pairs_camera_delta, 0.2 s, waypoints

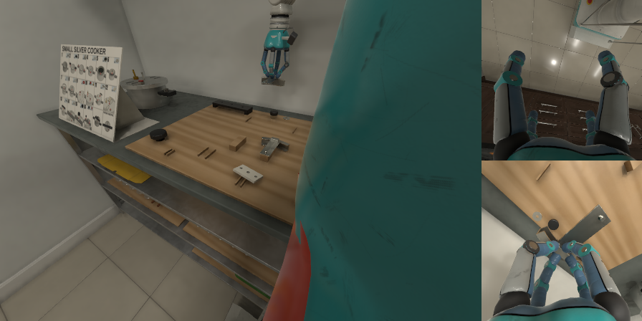R 119 -313 586, 0 79 61, -89 -28 35, 18, tips 0 -15 122, 10 0 123, 0 17 122, -10 0 123. L -344 253 -96, 0 79 61, 87 -31 40, 126, tips 0 73 123, 73 0 123, 0 -73 123, -73 0 123. Base. Head -60 38. Camera 295, 0 -79 -62

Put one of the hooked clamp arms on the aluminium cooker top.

R: position x=+1 y=+0 z=-1 grip=-15 thumb thumb_x=+0 thumb_y=+13 thumb_z=-7 index index_x=-17 index_y=+0 index_z=-10 middle middle_x=+2 middle_y=-19 middle_z=-10 ring ring_x=+20 ring_y=+0 ring_z=-13 | L: position x=+0 y=+0 z=+0 | base forward=+8 left=+0 turn_left=+0.0 | head pan=+0.2 tilt=+0.0
